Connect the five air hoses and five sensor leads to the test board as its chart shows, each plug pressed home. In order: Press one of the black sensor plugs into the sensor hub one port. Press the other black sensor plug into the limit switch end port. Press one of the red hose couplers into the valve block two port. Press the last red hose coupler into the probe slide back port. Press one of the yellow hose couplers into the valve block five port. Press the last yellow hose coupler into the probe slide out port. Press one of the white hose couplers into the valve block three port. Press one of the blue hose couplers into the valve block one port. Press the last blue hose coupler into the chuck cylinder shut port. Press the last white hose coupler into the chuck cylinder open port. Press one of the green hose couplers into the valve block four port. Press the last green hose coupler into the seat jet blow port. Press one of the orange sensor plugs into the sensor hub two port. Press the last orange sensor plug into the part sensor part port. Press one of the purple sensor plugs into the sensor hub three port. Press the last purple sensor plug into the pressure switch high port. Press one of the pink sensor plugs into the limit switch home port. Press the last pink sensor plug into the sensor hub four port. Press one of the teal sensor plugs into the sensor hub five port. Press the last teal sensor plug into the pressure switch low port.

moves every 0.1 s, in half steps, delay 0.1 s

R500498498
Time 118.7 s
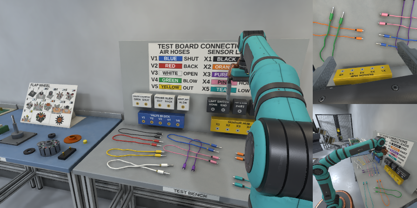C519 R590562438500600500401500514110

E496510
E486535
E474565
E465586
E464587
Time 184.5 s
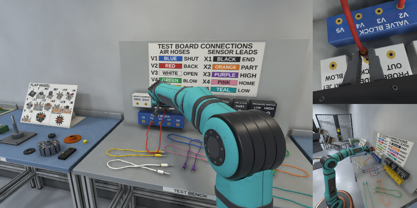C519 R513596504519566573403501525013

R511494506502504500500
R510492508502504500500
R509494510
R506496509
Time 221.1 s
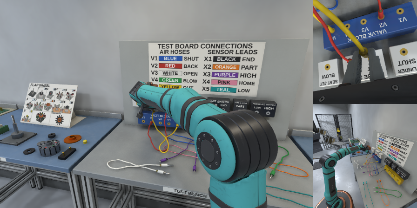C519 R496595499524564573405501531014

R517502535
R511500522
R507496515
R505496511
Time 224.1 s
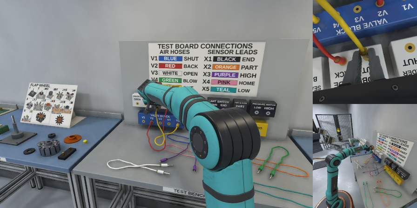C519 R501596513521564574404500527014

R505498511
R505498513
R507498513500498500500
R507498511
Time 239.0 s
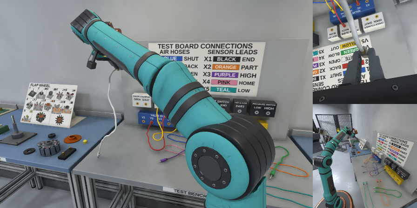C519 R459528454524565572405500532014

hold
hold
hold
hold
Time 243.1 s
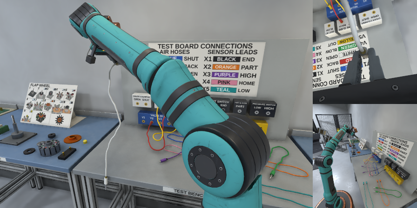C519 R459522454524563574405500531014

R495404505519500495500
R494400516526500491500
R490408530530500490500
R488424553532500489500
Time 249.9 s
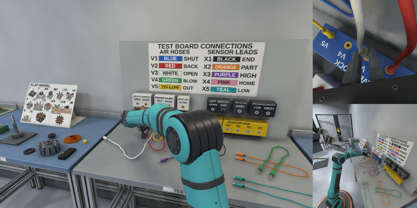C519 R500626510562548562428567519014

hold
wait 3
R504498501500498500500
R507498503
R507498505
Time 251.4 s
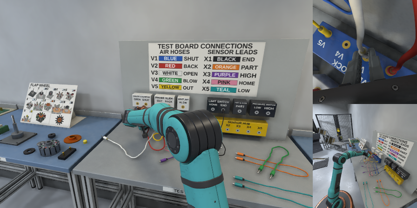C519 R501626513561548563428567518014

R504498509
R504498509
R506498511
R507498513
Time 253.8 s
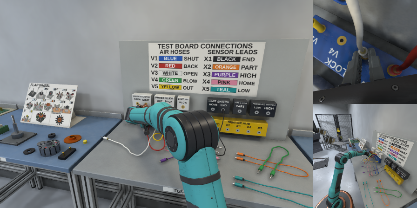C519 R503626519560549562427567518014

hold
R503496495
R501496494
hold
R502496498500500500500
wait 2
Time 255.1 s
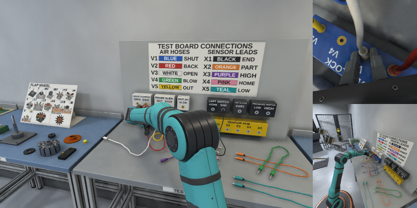C519 R503626519560549563427566517027

hold
hold
R499494494
R494490491
R488484480
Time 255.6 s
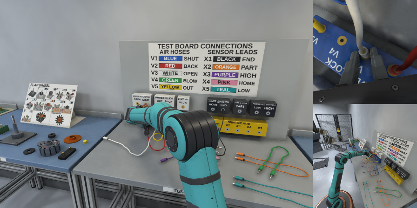C519 R503626519561549563428566518021

R480478469
R474474460
R470470459
R476476470
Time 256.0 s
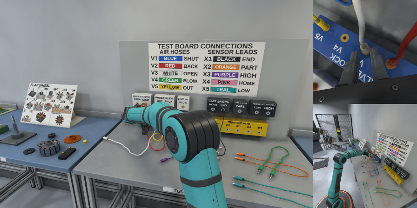C519 R500623514561549563427566518021

R484482483
hold
R502496498
hold
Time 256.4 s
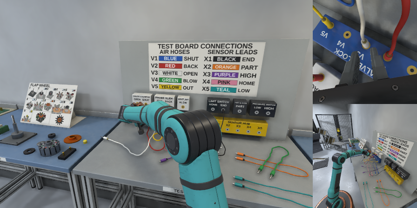C519 R496620511561549563427566518021

hold
R493490493
R475482486503500504504
R452468474504500509500
R432456462505500517497
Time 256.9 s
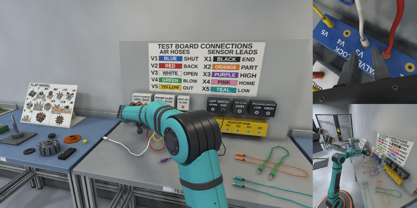C519 R492618509560550563426565519025

R428442455508504521500
R437430451511508524500
R461420451512516526500
R484414450513522528500
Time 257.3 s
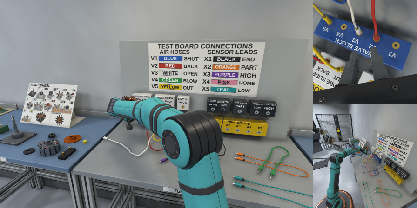C519 R481608502555553564420555524022

R505414455513526528500
R519418461514528525505
R529424468513530525500
R532434472512532523497
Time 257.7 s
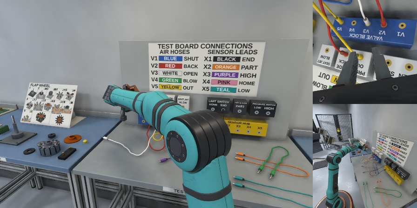C519 R482594494556558560417538541027

R536442472512534521500
R539452471511534521500
R544462472511536519500
R546476472511536517500
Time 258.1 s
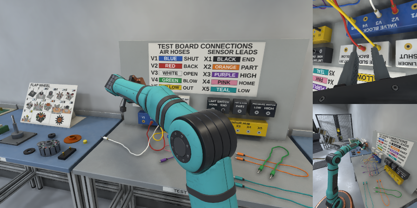C519 R489583489559562551425521562024

R550488473510538513500
R555496472509538511504
R560498471508540509500
R561500470509540505500
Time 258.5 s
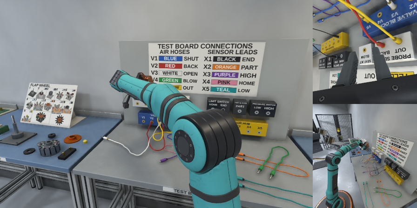C519 R497582485565564542438513577028

R564500470509542505497
R568502471508542503500
R570502471508542503500
R571504470506540501500
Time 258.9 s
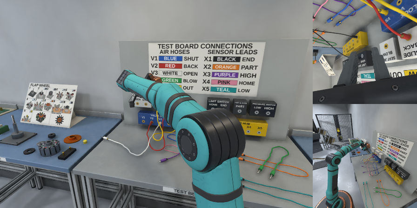C519 R508583480571564528459506591025

R573504470506540501500
R576502472504542500500
R580502473504542499505
R581502475504542499500
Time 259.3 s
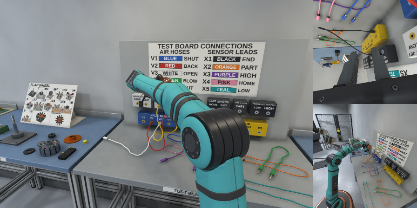C519 R521584475576564511483502599026

R584504477504542501497
R585508478504542500500
R587516479502542500500
R588526475502542500500
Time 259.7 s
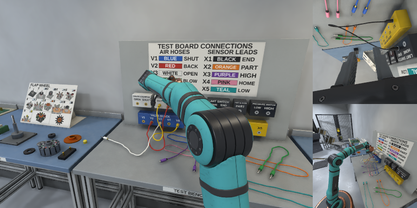C519 R538586471576564491512499599030

R586538475500542500500
R582548478500540500503
R577560480498538500500
R571572480498536501496
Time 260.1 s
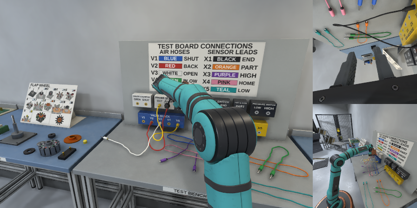C519 R551593468572564475534499594033

R561584481498530501500
R551592488499524498500
R539600489500518500500
R532602488500512500500
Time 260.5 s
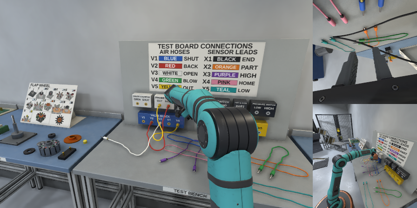C519 R562609466567564461550500586028

R527598487
R525586488500502500505
R522568490
R517550493500500500497
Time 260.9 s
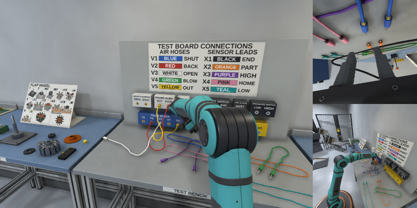C519 R567626464565564458554500584033

R511530496
hold
hold
R501498497
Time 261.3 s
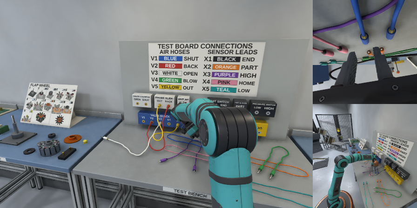C519 R568632463565564458554500584030

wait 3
R502502499501502502500
R504508500501504502500
R505516501503506501500
R508522502500506500500
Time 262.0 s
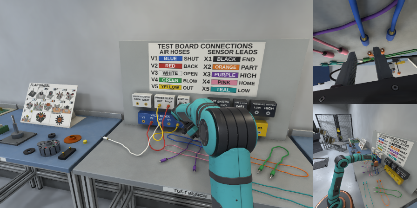C519 R569633463564564458555500584030

R507524500
R509522499500502500500
R506516499
R503510498
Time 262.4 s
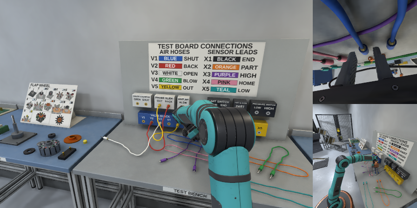C519 R570638464563564456557500582030

hold
hold
hold
R502498499500500500470
hold
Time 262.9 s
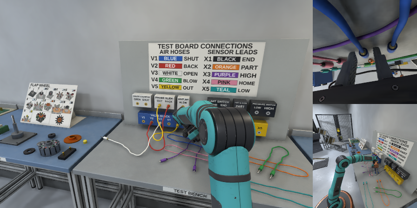C519 R570639464563564456557500582030

hold
hold
hold
hold
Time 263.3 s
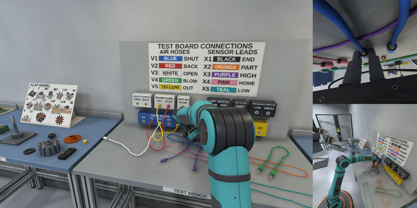C519 R570639464563564456557500582014

hold
hold
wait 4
R492486503499496498500
R482474509498492497500
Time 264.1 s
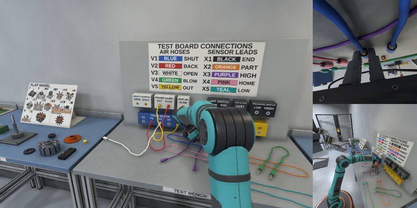C519 R570639464563564456557500582014

R473450510497488495500
R469430507498486497500
R468412505499484498500
R467404502500484500500
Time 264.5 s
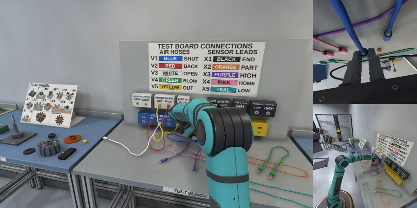C519 R565630466568562460551500586014

R471402504500480500500
R471400505500478500500
R478394505500480500500
R489388504502486499500
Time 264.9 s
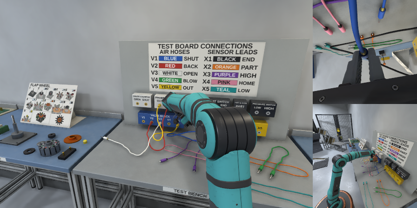C519 R560612467572562469540500592014

R505388496
R519390487500496500500
R527392479500498500500
R528392476
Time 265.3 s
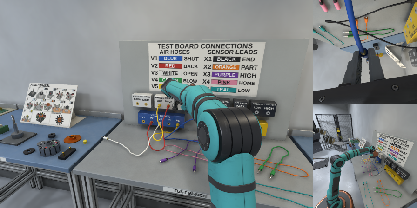C519 R561591466573562473535500594014

R527394474
R525396473499498498500
R520396471499494498500
R514396470499490496500
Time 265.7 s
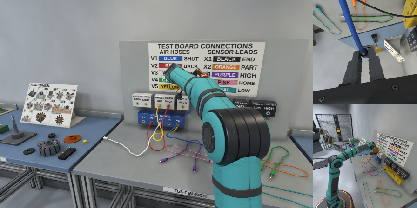C519 R565572462574562474533500594014

R511394474500486494500
R510392476500480492500
R508390475499476490500
R506390474497470488500
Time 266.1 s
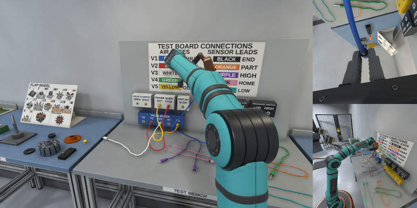C519 R567553457579559482523499597014

R505392473497468486500
R502392471498466484500
R498394474499464484500
R489396474500462484500
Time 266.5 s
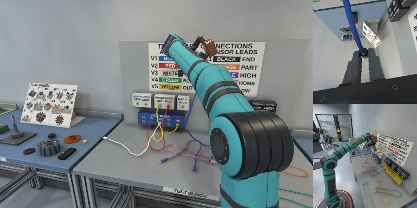C519 R567537453585552495505500600014

R482404480502460486500
R477412482503460486500
R471420488504460486500
R465426492505460487500
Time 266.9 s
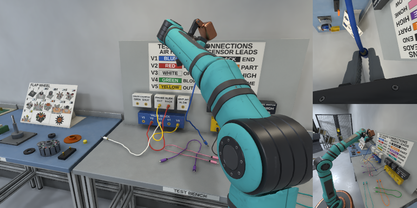C519 R563518450588544519478500598014

R455428496505460489500
R446428496506458489500
R434430496505460489500
R424432496504462491500
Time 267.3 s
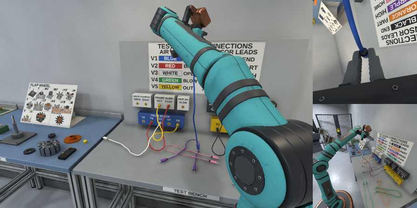C519 R555507450584537539458500591014

R412440500504466493500
R405450503503470495500
R400460504504476495500
R400468507503482497500
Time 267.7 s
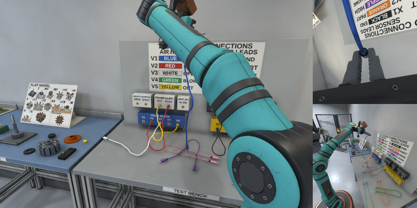C519 R539497450576533556440501580014

R408476508503488500500
R423484508503490500500
R444490504
R459492502
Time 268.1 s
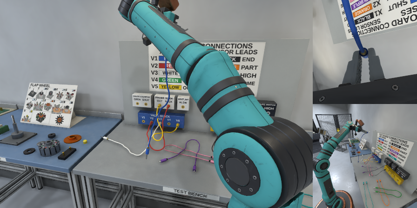C519 R522493452571531563434500575014

R477494500500498500500
hold
R501498496
hold
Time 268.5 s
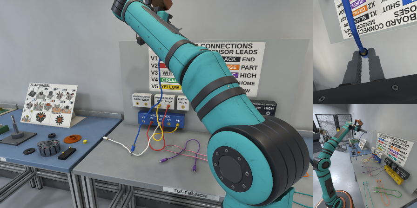C519 R519493452571531564433500574014

hold
hold
hold
hold
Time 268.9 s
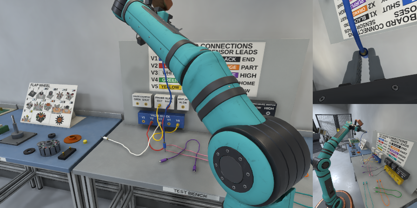C519 R519493452571531564433501574014

hold
hold
hold
hold
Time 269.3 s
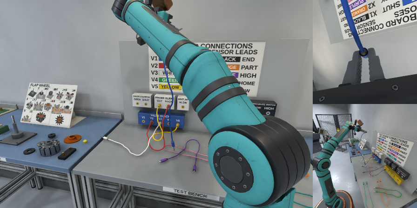C519 R519493452571531564433501574014

hold
hold
hold
hold
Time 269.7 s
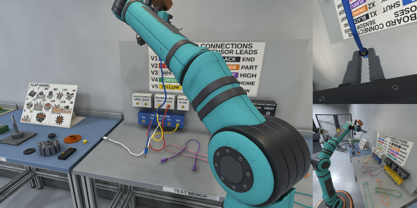C519 R519493452571531564433500574014

hold
hold
hold
hold
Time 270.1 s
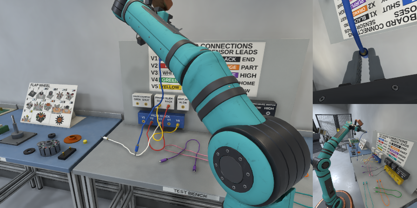C519 R519493452571531564433500574014

hold
hold
hold
hold
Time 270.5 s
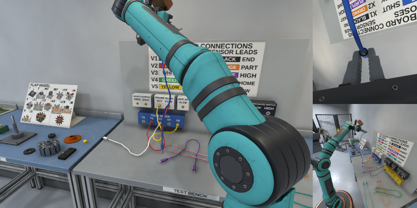C519 R519493452571531564433500574014

hold
hold
hold
hold
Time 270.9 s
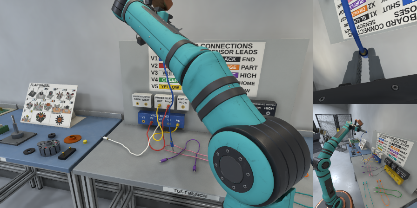C519 R519493452571531564433501574014

hold
hold
hold
hold
